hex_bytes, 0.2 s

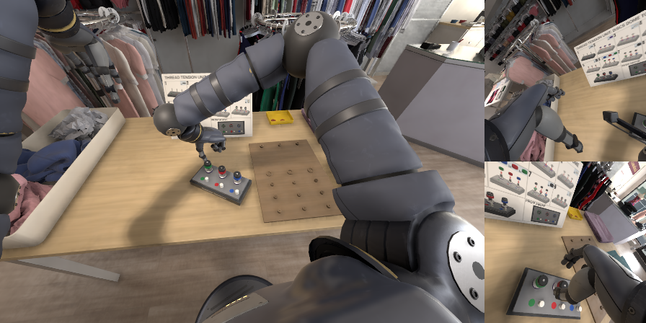R -109 406 410, 0 100 0, 64 0 77, 49, tips 15 15 125, 24 79 126, 7 79 126, -10 40 66, -21 39 60. L -305 167 391, 0 100 0, 47 0 -88, 96, tips 15 12 123, 21 -106 124, 4 -106 125, -13 -107 122, -28 -104 102. Base. Camera 545, 0 74 67, 100 0 0

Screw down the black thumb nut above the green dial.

80D7F48108008007657DA800800800800800800800800800800800800800800800800800800800800800000800800800800800800800800800800800800800800800800800800
